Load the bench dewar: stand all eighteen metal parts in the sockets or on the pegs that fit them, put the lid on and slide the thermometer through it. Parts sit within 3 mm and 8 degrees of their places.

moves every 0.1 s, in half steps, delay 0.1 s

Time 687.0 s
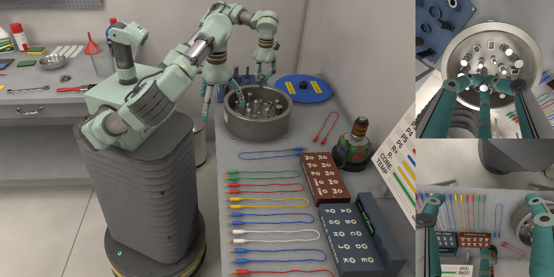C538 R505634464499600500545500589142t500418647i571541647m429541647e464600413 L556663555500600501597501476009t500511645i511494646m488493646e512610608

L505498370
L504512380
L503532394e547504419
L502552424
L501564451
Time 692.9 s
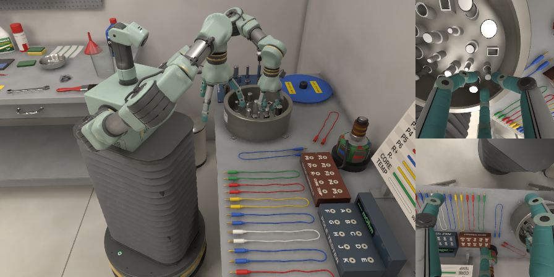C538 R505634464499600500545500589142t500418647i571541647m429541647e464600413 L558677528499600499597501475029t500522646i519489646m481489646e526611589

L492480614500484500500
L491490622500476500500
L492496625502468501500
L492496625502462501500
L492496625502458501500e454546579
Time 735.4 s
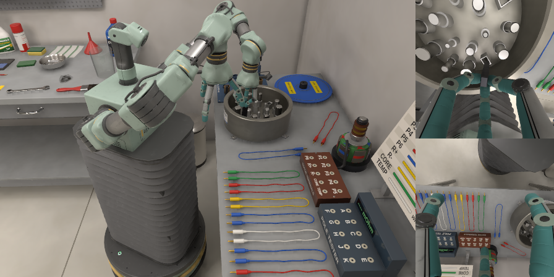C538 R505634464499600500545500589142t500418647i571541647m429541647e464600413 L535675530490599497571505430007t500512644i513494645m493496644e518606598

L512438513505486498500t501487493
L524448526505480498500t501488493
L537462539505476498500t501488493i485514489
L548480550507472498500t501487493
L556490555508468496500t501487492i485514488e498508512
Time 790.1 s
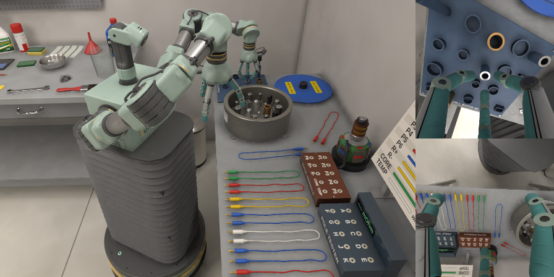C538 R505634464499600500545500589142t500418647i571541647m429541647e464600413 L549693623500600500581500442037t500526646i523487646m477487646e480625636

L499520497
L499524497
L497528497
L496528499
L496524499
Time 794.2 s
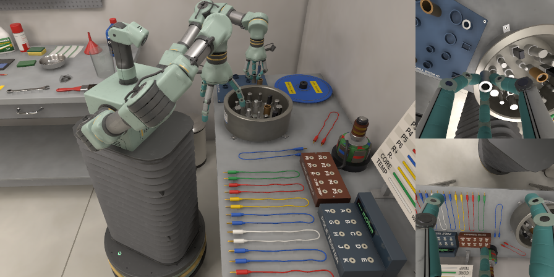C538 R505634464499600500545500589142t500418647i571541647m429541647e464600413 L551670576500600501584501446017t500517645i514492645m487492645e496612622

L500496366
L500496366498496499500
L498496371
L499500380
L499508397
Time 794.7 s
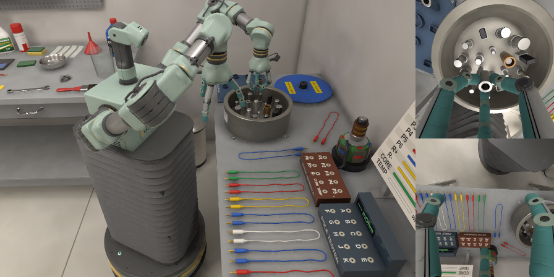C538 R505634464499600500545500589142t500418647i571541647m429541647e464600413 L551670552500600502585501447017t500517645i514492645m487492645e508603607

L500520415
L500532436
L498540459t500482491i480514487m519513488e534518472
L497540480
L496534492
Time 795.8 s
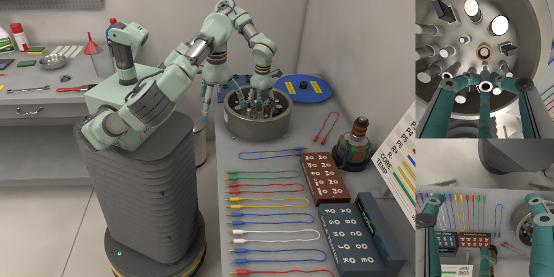C538 R505634464499600500545500589142t500418647i571541647m429541647e464600413 L552680535500600500585500448017t500518646i513492645m486493645e518604594

L498498499498500499500
L497500501
L497502501496500499500
L497504501
hold
L500502500498500499500
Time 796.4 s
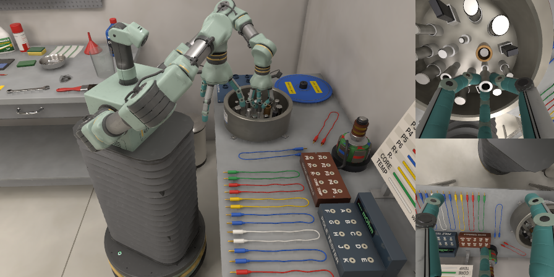C538 R505634464499600500545500589142t500418647i571541647m429541647e464600413 L552681535500600498585499448017t500518646i513492645m486493645e518605596

L500504500t500481490i481514487
L500506500
L497508501
L496508500
L496512500
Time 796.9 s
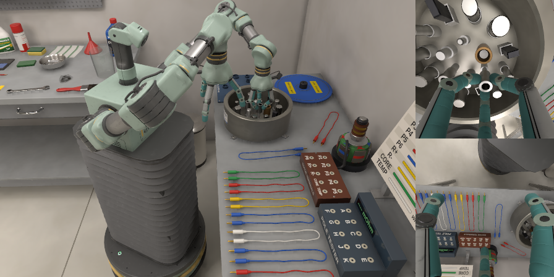C538 R505634464499600500545500589142t500418647i571541647m429541647e464600413 L552682535500600498585498448017t500518646i514493645m486493645e518606596

L496514499
L496518499
L498518499
L498516499
L498512499
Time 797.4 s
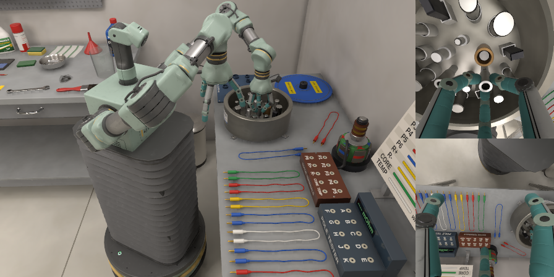C538 R505634464499600500545500589142t500418647i571541647m429541647e464600413 L552686535500600498585499448017t500518646i514492645m486493645e520607596

L498510499
L498506499
L498504499
L498502499
hold
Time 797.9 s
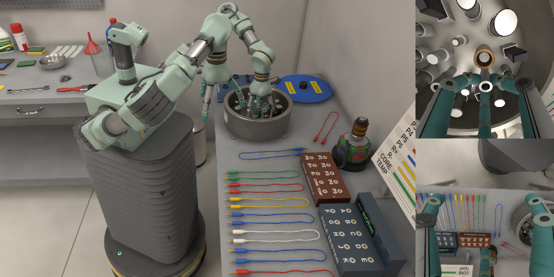C538 R505634464499600500545500589142t500418647i571541647m429541647e464600413 L552688535500600498585499448017t500518646i514492645m486493645e520608596

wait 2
Lt500486493i486511491m515509491
Lt500495498i495504498m505503498
Lt500501500i501500500m499500500
Lt500502500i502499500m498499500
Lt500503500i502499500m498499500
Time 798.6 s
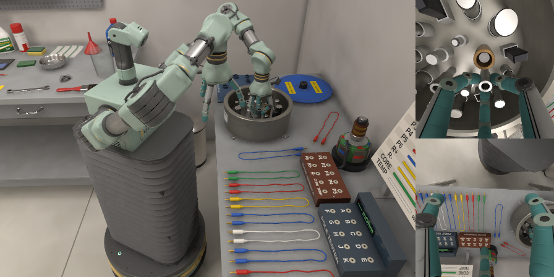C538 R505634464499600500545500589142t500418647i571541647m429541647e464600413 L552689535500600498585498448019t500519646i515492646m485492646e521608596

hold
Lt500501500
Li501500499
hold
hold
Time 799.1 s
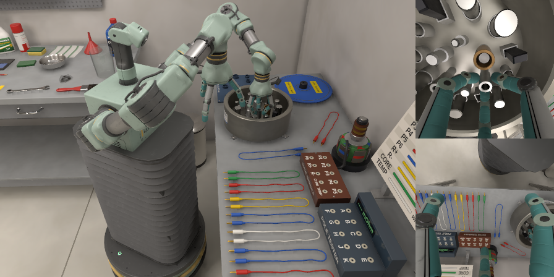C538 R505634464499600500545500589142t500418647i571541647m429541647e464600413 L552689535500600498585498448024t500521646i516491646m483490646e520608596

hold
L496490499
L496480499
L499466497
L500452500
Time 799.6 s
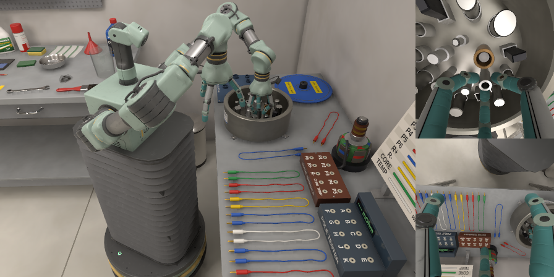C538 R505634464499600500545500589142t500418647i571541647m429541647e464600413 L552687535501600498585498448025t500521646i517491645m483490646e520608596

L502440505
L503432516i501499501m499500500
L508438541t500501500i502498501m498499500
L512452571t500504500i505497501m495497500
L519470599t500505501i505497501m495497501e467520560
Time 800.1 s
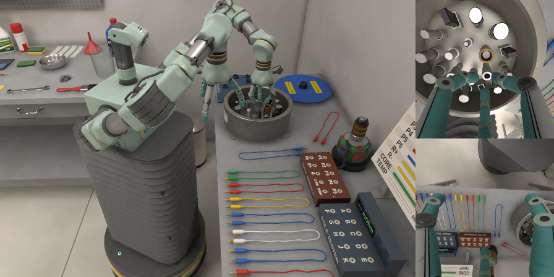C538 R505634464499600500545500589142t500418647i571541647m429541647e464600413 L553676538501600498585498448027t500522646i518490646m482490646e516604597

L522486615
L526492620502502501500
L527496619m499499500
L527496617504502500500
L525496616
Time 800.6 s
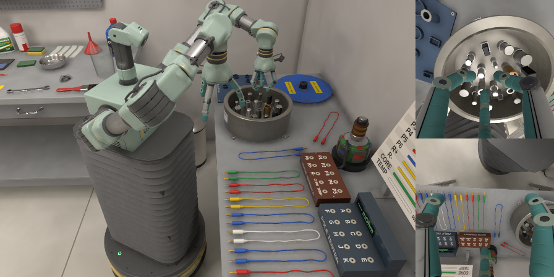C538 R505634464499600500545500589142t500418647i571541647m429541647e464600413 L558674561500600497585498447036t500526647i522487646m478487647e508608610

L525494616e477524539
L525492616504500500500
L527496617
L527502612504502501500
L522520602
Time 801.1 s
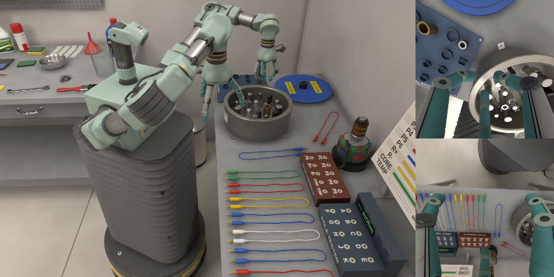C538 R505634464499600500545500589142t500418647i571541647m429541647e464600413 L564674584500600499585499447037t500526647i522487646m477487646e503613619

L519536588
L512552566503500499500
L507562545
L501564526e508548518
L500558513
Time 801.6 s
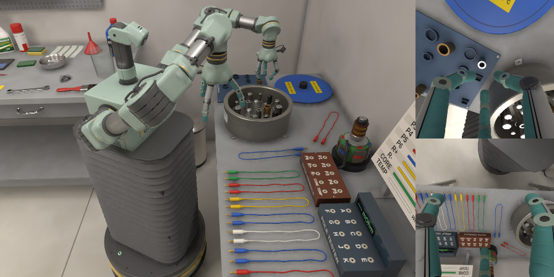C538 R505634464499600500545500589142t500418647i571541647m429541647e464600413 L568682599500600500584500446037t500526647i522487646m477487646e501619623

L496550505
L496542500
L496532500
L496520500
L497510501
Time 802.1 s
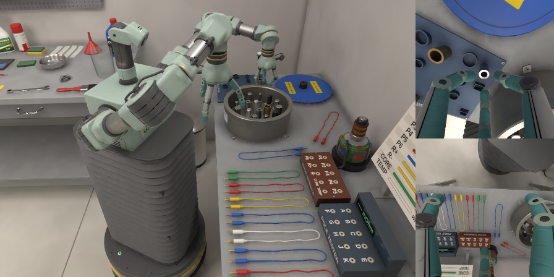C538 R505634464499600500545500589142t500418647i571541647m429541647e464600413 L568692600500600500584500446037t500526647i522487646m477487646e502626626

hold
hold
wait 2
L496500500
L495506502
L495514502
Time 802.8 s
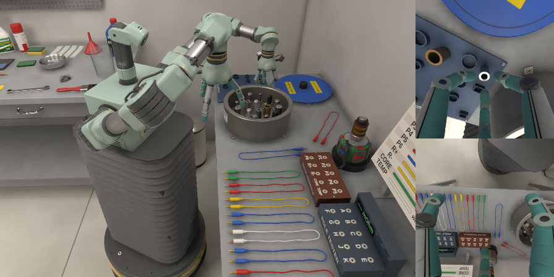C538 R505634464499600500545500589142t500418647i571541647m429541647e464600413 L568694601500600500584500446037t500526647i522487646m477487646e502627626

L495520502
L495524502
L496526500
L496524500
L496522499
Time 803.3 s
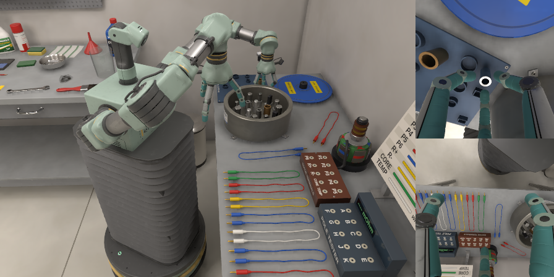C538 R505634464499600500545500589142t500418647i571541647m429541647e464600413 L568698601500600500584500446037t500526647i522487646m477487646e502630627

L496516499
L496512499
hold
hold
hold
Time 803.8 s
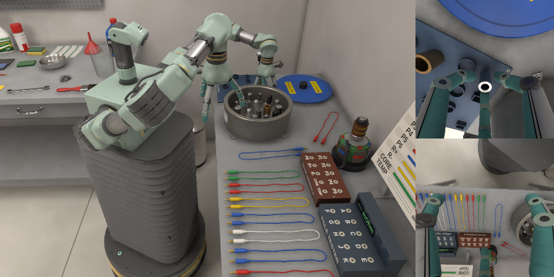C538 R505634464499600500545500589142t500418647i571541647m429541647e464600413 L568702601500600500584500446037t500526647i522487646m477487646e503632627

hold
Lt500491500i493504500m507504500
Lt500497499i498501499m502501499
Lt500491497i490506496m511506496
Lt500495500i496502500m504502500
Lt500497501i499501502m502501502
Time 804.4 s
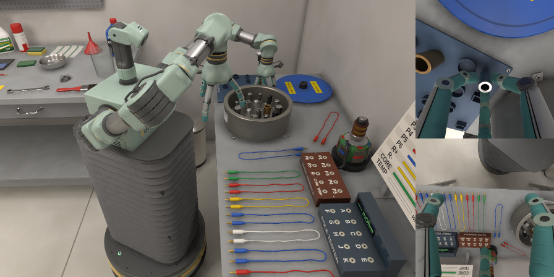C538 R505634464499600500545500589142t500418647i571541647m429541647e464600413 L568702601500600500584500446022t500519645i516491644m484491645e503632627

Lt500500499i499500500m501501500
Lt500492495i489506493m511507493
Lt500485492i481511488m520512487
L496492500t500484492i481511488m520512486
L496482500i482510489m520511487
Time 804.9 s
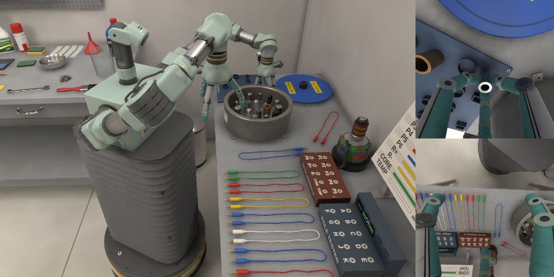C538 R505634464499600500545500589142t500418647i571541647m429541647e464600413 L568702601500600500584500446018t500517645i514492644m485492645e503632627

L496468499
L498450499
L498432499e500466489
L498416499
L495402496
